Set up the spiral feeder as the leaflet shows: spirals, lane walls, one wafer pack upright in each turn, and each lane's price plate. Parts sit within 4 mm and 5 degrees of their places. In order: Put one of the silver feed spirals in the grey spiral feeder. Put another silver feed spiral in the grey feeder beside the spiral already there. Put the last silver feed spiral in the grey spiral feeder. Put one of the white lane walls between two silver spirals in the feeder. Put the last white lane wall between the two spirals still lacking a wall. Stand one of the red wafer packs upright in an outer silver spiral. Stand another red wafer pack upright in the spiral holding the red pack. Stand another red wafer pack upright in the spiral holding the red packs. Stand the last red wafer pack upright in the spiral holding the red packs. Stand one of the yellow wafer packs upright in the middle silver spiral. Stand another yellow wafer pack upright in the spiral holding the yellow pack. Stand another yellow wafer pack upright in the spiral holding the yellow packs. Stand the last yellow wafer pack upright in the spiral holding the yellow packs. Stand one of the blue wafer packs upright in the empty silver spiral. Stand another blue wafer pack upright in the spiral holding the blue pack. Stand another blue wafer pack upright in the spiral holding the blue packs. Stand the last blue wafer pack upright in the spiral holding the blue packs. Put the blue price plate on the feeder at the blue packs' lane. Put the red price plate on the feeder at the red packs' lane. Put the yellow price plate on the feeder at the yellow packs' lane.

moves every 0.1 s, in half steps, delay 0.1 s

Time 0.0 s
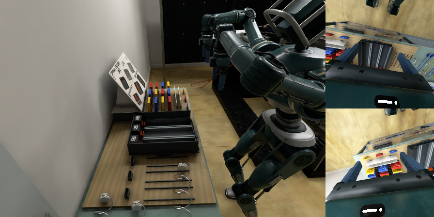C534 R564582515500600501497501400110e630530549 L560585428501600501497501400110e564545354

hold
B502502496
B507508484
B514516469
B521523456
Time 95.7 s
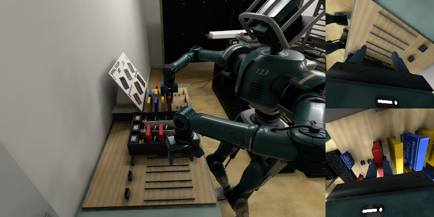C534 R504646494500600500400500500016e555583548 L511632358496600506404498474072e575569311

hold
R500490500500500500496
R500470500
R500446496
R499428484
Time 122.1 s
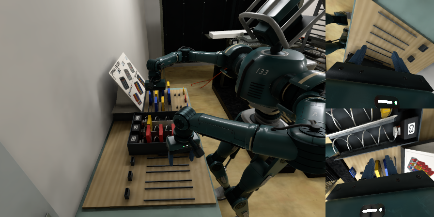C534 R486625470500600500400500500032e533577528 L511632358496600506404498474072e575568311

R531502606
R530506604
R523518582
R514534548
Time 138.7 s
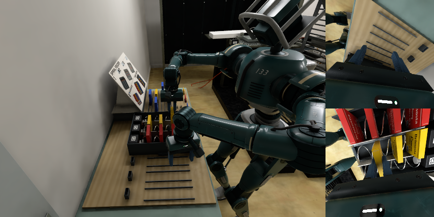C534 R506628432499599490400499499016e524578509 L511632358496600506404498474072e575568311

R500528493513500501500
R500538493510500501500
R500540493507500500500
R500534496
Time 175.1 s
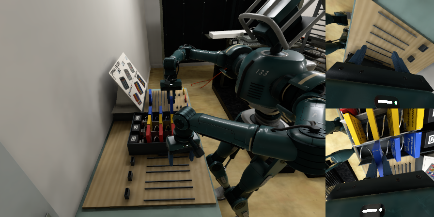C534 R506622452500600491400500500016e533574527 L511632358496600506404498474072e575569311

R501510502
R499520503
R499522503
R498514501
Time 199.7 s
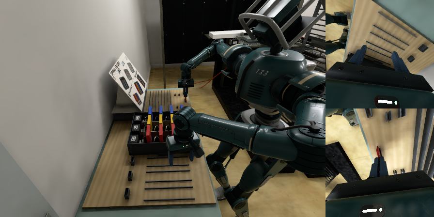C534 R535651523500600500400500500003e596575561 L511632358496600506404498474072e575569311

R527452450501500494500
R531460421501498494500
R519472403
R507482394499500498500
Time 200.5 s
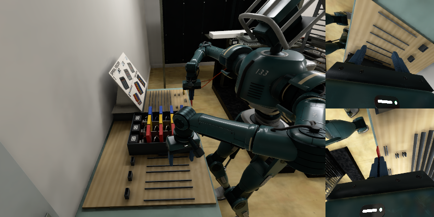C534 R540640485503600501400503500003e565579554 L511632358496600506404498474072e575569311

R498492392
R500496391
R499500390
R501502388
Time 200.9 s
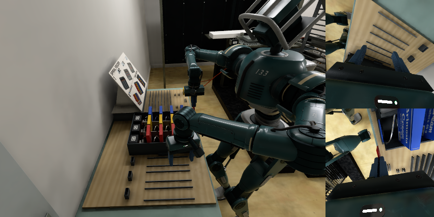C534 R540639461503600501400503500003e540579536 L511632358496600506404498474072e575569311

R501502388
R500502391
R500502391e445502386
R500502391
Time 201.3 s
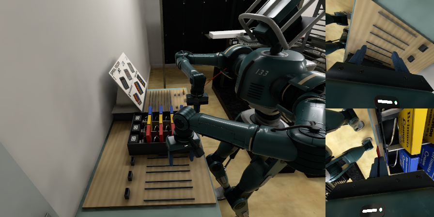C534 R540639438503600501400503500003e525581510 L511632358496600506404498474072e575569311

R499502390
R498504395
R494508400502500503500
R489514422508500509500
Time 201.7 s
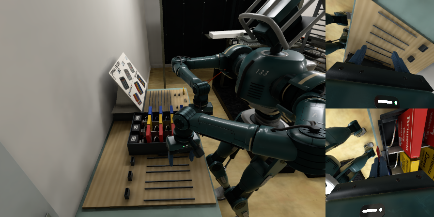C534 R540640415502600502400502500003e520582486 L511633358496600506404498474072e575569311

R483524451513498513500
R481526477513500513500
R485520491507500507500
R492512498504500502500
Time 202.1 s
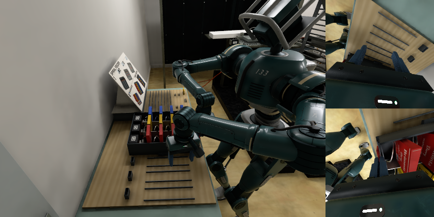C534 R537645408495599510400495500003e520583474 L511633358496600506404498474072e575569311

R497506499
hold
hold
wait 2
R500498500498500501500
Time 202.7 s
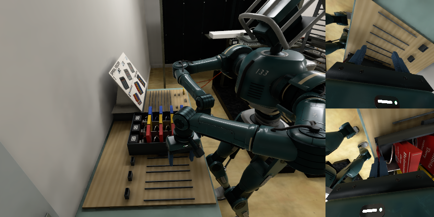C534 R537646408494599511400494500003e520583473 L511632358496600506404498474072e575569311

R499496498498498501500
R499498498498498501500
R499506498
R500510500
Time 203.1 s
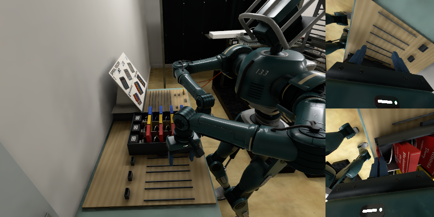C534 R536646407494599510400494499003e520583473 L511632358496600506404498474072e575569311

R500510500
R500508500
R500506496
R500504496496500500500
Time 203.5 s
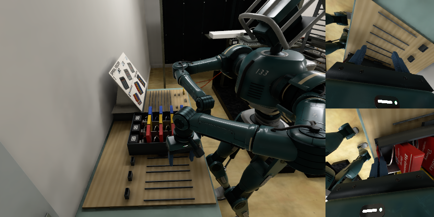C534 R536648407494599510400494499003e521584473 L511632358496600506404498474072e575569311

R500504500491500501500
R498506501486498500500
R497506502485498498500
R498508501488500500500
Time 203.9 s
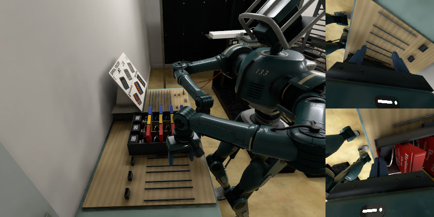C534 R536649408494600502400494499003e520585478 L511632358496600506404498474072e575569311

R500510500494500502500
R499510498
R499510498
R499510498
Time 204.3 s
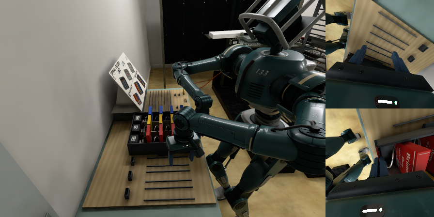C534 R536651408493600500400493499003e520587479 L511632358496600506404498474072e575569311

R502512499
R502510499
R499508498
R499506498
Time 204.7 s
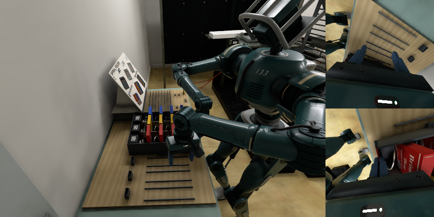C534 R536653408493600500400493499003e520588479 L511632358496600506404498474072e575569311

hold
hold
R500500500500500500500
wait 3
R500500500500500500515
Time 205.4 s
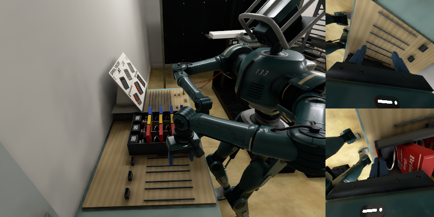C534 R536653408493600500400493499003e520588479 L511632358496600506404498474072e575569311

R500500500500500500507
hold
hold
hold
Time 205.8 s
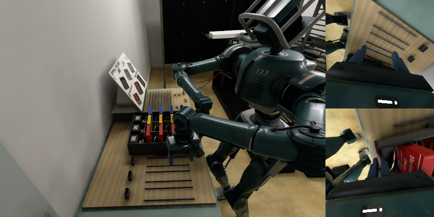C534 R536653408493600500400493499010e520588479 L511632358496600506404498474072e575569311

hold
R500494500
R500476500499500498500
R500454504
R500432519
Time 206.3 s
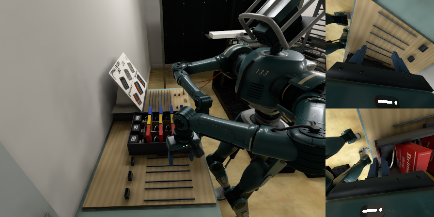C534 R536648408494600499400494499010e520585480 L511632358496600506404498474072e575569311

R501432542
R500462575
R499490600
R500502609501500497500
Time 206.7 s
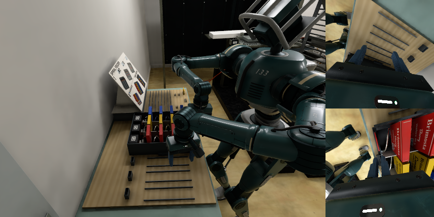C534 R536638423494600499400494499010e521580496 L511633358496600506404498474072e575569311

R500502609501500497505
R502502608
R500502609
R501502610501502497497
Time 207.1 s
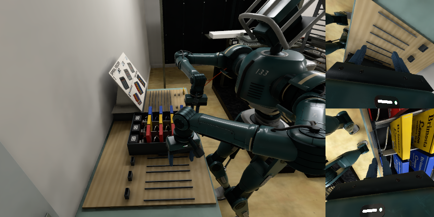C534 R536639446495600499400495499015e529580521 L511633358496600506404498474072e575569311

R501502610
R500502609e592490601
R500502609502500499500e603486596
R499500607
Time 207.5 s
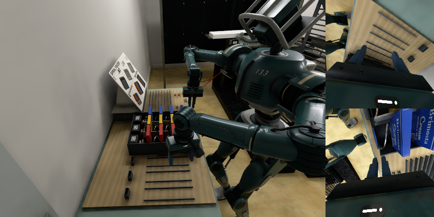C534 R536639470496600499400496500012e549578544 L511633358496600506404498474072e575569311

R499500607502500499500
R500502609502500499505
R500502609501500497503
R500500609
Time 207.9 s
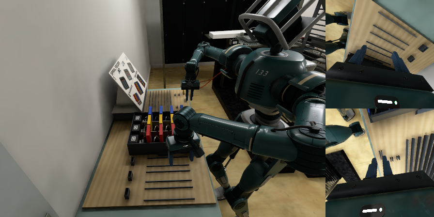C534 R536639493497600498400497500017e576578558 L511632358496600506404498474072e575569311

R499500607502500499500
R500502609
R500502609503500498500
R500500609
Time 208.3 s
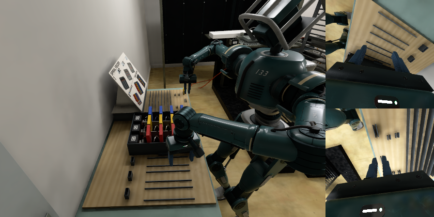C534 R536639517498600499400498500015e597577561 L511632358496600506404498474072e575569311

R498500610e558500499
R500500609501500497505e547504496
R501504606e531502497
R500508604e524500497
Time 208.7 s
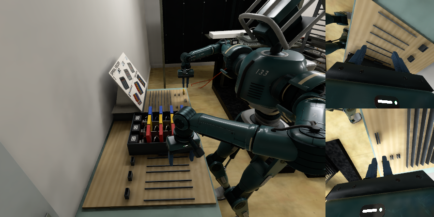C534 R535640543500600499400500500020e607577560 L511632358496600506404498474072e575569311

R500516590502500499497e513500499
R502530556
R501534523
R499522506
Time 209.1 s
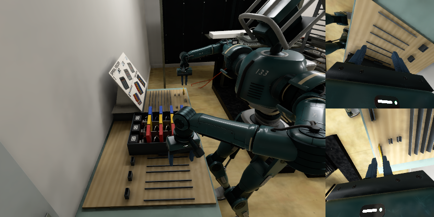C534 R536645553501600499400501500017e608576560 L511633358496600506404498474072e575569311

R498506501
hold
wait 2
R497516499501502502500
R496532500
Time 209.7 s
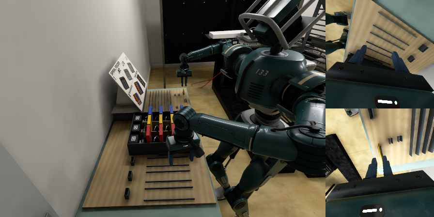C534 R535646553500600499400500500017e608576560 L511632358496600506404498474072e575569311

R497538499
R500534500
R500520500
hold
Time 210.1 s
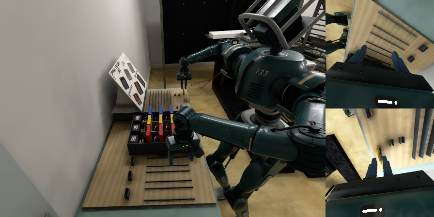C534 R535654553500600500400500501017e606576560 L511632358496600506404498474072e575569311

hold
hold
R500500500501500502483
hold
R500500500
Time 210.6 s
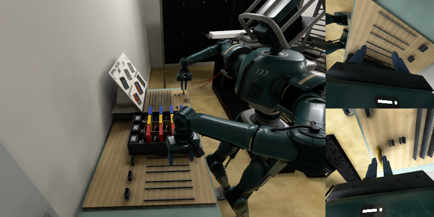C534 R535654553499600500400499501011e606576560 L511632358496600506404498474072e575569311

hold
hold
hold
R500490500
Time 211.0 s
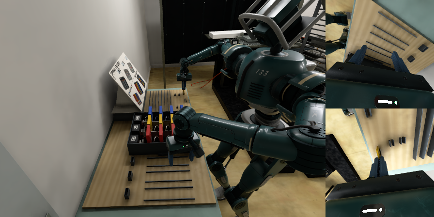C534 R535654553499600500400499501003e606576560 L511632358496600506404498474072e575569311

R501472497
R512458481501500497500e516506499
R527454452500500493500
R530460424
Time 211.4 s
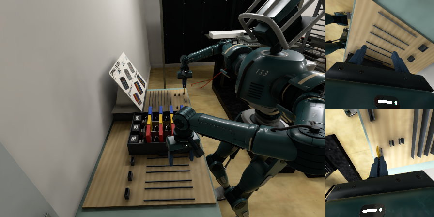C534 R537646549501600500400501501003e609576560 L511632358496600506404498474072e575569311

R521474406500498496500
R510486396e474502504
R501492393e455508507
R498494392e444506505
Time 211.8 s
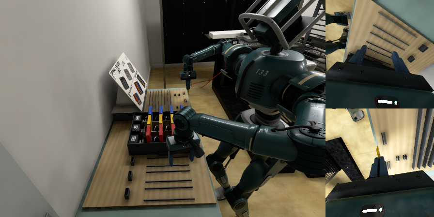C534 R540642527503600501400503500003e605576561 L511633358496600506404498474072e575569311

R499494394e431504503
R501494393
R500492391
R500494391
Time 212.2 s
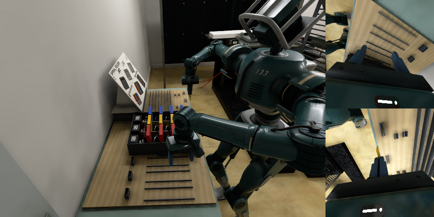C534 R541640501503600501400503500003e587577560 L511632358496600506404498474072e575569311

R499494394
R499494394
R499494394e376502450
R500494391e376498434 Le500498500
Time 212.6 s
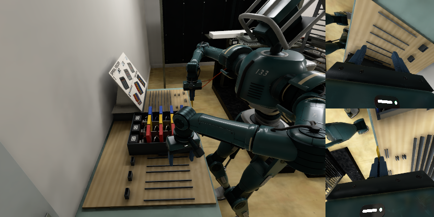C534 R541639481503600501400503500003e561578552 L511632358496600506404498474072e575569311

R498498392e381500424
R499500394e392504415
R499500394e403504405
R501502393497500499500e415502395
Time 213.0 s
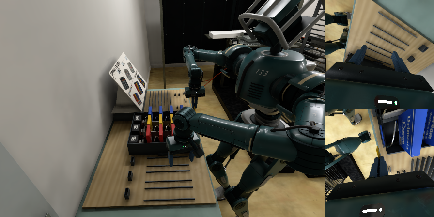C534 R541639455503600501400503500003e537579532 L511632358496600506404498474072e575569311

R501504393e428506394
R497504398501500502500
R492508405503500505500
R489516426507500507500
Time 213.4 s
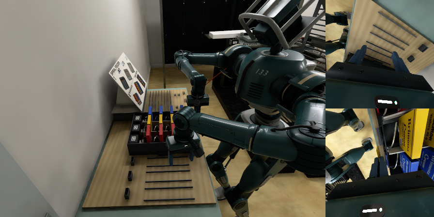C534 R540641434501600503400501500003e524580508 L511632358496600506404498474072e575569311

R485524453512500511500
R483526477513500513500
R487520491
R493512497504500502500
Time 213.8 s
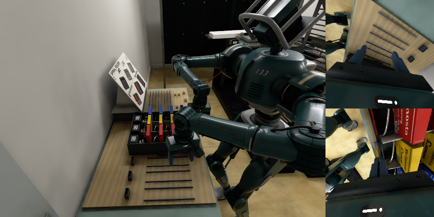C534 R537645429494599510400494500003e521581495 L511633358496600506404498474072e575569311

hold
hold
hold
hold
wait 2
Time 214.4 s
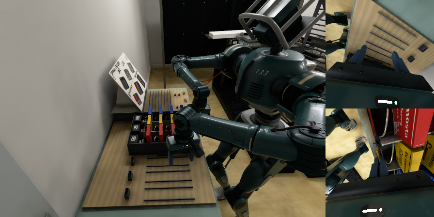C534 R537645429494599511400494500003e521582495 L511632358496600506404498474072e575569311

R498498501498500501500
R498500501
R498506501
R500510500
R500510500
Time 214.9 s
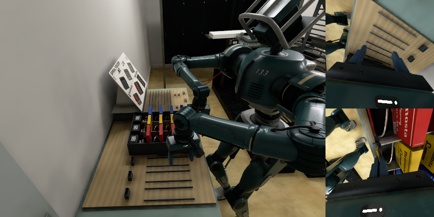C534 R536646429494599510400494500003e521582495 L511632358496600506404498474072e575569311

R500508500
R500506496
R498504497497498502500
R498504501491498501500
